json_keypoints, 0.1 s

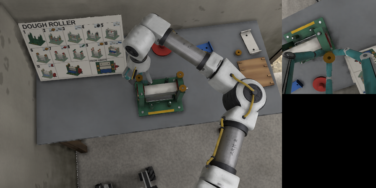R 562 -220 188, 0 0 -100, 89 45 0, 23, tips 0 -17 199, 15 9 199, -16 10 199. Base. Camera 182 -110 1179, 30 -9 -95, -30 -95 0
{"arm": {"points": [562.1, -220.1, 308.1, 542.9, -229.5, 188.2, 580.9, -210.1, 188.1], "thumb": [0.0, -16.9, 198.6], "index": [14.9, 8.7, 198.9], "middle": [-16.3, 9.9, 199.1]}, "base": [0.0, 0.0, 0.000]}

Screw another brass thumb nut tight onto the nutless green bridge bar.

{"arm": {"points": [560.7, -222.5, 307.8, 548.2, -228.5, 187.8, 572.9, -215.9, 187.8], "thumb": [-1.0, -5.0, 195.6], "index": [-2.8, -0.1, 192.5], "middle": [4.0, -1.0, 191.1]}, "base": [0.0, -0.1, 0.000]}
